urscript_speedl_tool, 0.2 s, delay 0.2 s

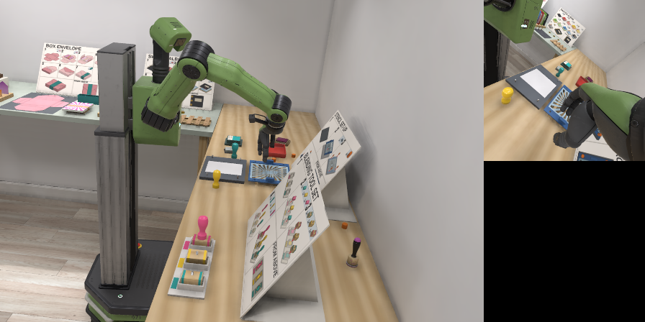R 125 523 1318, 2 100 -1, -8 1 100, 43, tips 15 18 124, 23 77 126, 6 76 125, -10 40 66. Base. Camera 675, 4 39 92, 100 -10 0

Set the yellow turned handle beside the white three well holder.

speedl(in_tool([0.000, 0.000, 0.000, 0.00, 0.00, 0.00]), a=5)
rq_move(139)
set_thumb([0.000, 0.000, 0.000])
set_index([0.000, 0.000, 0.000])
set_middle([0.000, 0.000, 0.000])
set_ring([0.000, 0.000, 0.000])
set_base([-0.263, -0.003, 0.14])
